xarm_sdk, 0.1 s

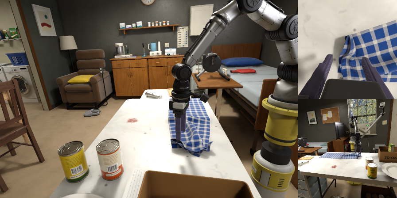R 450 149 77, 0 0 -100, -31 -95 0, 57. Camera 476 694 419, 16 -93 -34, -99 -14 -6
arm.set_servo_cartesian([449.6, 148.7, 77.5, -179.9, 0.1, -18.0])
arm.set_gripper_position(602)

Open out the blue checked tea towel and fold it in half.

arm.set_servo_cartesian([476.9, 142.4, 61.3, -180.0, 0.1, -12.3])
